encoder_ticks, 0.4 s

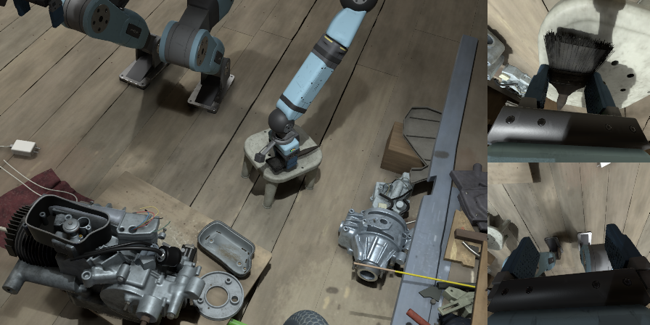R joints 67 32 -83 113 -110 93 -100, 479 -99 619, 0 0 -100, 0 -100 0, 94. L joints 12 60 -70 79 48 -48 -1, 291 573 204, -12 17 -98, -58 -81 -7, 52. Torso joints 5. Camera 1377 787 1451, -62 -20 -76, -39 92 7
2809,2409,1105,3336,796,3104,908,94,2186,2731,1256,2943,2599,1502,2035,52,5

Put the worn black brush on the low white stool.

2809,2409,1105,3336,796,3104,908,94,2186,2712,1255,2915,2598,1510,2026,42,5
